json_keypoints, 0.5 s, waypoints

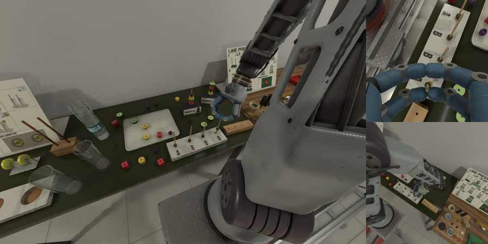R 576 -108 145, -22 47 -85, 91 42 0, 0, tips 18 -6 129, 18 5 129, -18 8 131, -18 -7 131. Base. Head -21 48. Camera 305 162 519, 62 -24 -75, -36 -93 0
{"arm": {"points": [602.4, -165.2, 247.6, 566.8, -112.4, 145.3, 585.0, -103.9, 145.4], "thumb": [18.4, -6.5, 129.4], "index": [18.4, 4.8, 129.2], "middle": [-18.4, 7.8, 130.8], "ring": [-18.4, -7.4, 131.0]}, "base": [0.0, 0.0, 0.000], "head": [-0.369, 0.844]}

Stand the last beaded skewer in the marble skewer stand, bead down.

{"arm": {"points": [607.6, -163.0, 243.7, 572.0, -110.3, 141.5, 590.3, -101.8, 141.5], "thumb": [18.4, -3.0, 127.3], "index": [18.4, -1.8, 125.3], "middle": [-18.4, -2.1, 125.1], "ring": [-18.4, 1.8, 124.3]}, "base": [0.1, 0.0, 0.000]}
